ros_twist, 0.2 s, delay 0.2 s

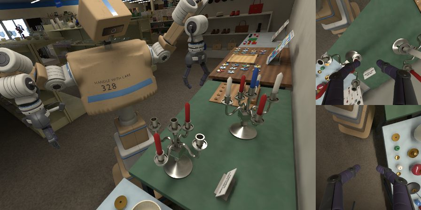R 284 -328 260, 0 0 -100, 98 22 0, 38, tips 0 -28 146, 0 27 147. L 353 278 336, 0 -1 -100, 21 98 -1, 39, tips 0 28 145, 0 -28 147. Base. Camera 855 -120 637, -79 32 -53, 44 89 -12

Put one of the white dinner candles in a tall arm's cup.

right_twist: {linear: {x: 0.000, y: 0.000, z: 0.000}, angular: {x: 0.00, y: 0.00, z: 0.00}}
right_gripper: {position: 0.038}
right_thumb: {thumb_x: 0.000, thumb_y: 0.000, thumb_z: 0.000}
right_index: {index_x: 0.000, index_y: 0.000, index_z: 0.000}
left_twist: {linear: {x: -0.002, y: 0.006, z: 0.000}, angular: {x: 0.00, y: 0.00, z: -0.03}}
left_gripper: {position: 0.039}
left_thumb: {thumb_x: 0.000, thumb_y: 0.000, thumb_z: 0.000}
left_index: {index_x: 0.000, index_y: 0.000, index_z: 0.000}
cmd_vel: {linear: {x: 0.000, y: 0.000}, angular: {z: 0.00}}
